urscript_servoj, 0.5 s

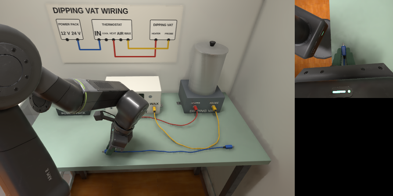R joints -2 16 106 22 73 -130, 347 29 36, -23 36 -91, 85 53 0, 12. Torso joints 283. Camera 43 -270 593, 71 35 -61, 45 -89 2
servoj([-0.0293, 0.2749, 1.8488, 0.3904, 1.2758, -2.2631])
rq_move(227)
set_torso([0.283])

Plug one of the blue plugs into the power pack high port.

servoj([-0.1548, 0.1695, 1.8896, 0.4567, 1.2271, -1.9882])
rq_move(255)
